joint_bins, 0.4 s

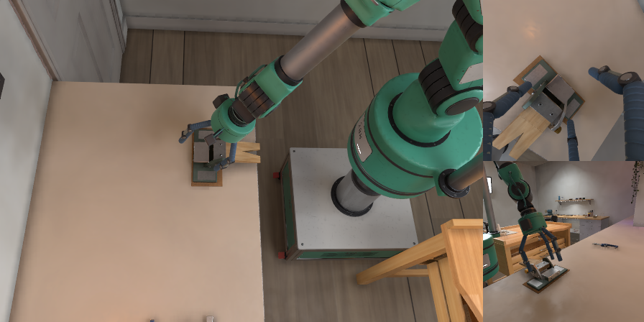R joints -10 15 14 121 -38 7 138, 678 95 64, 41 0 -91, 91 -1 41, 128. Torso joints 155. Camera 694 628 1156, -10 -41 -91, -99 3 10

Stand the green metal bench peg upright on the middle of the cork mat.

126 115 99 145 186 152 71 255 128
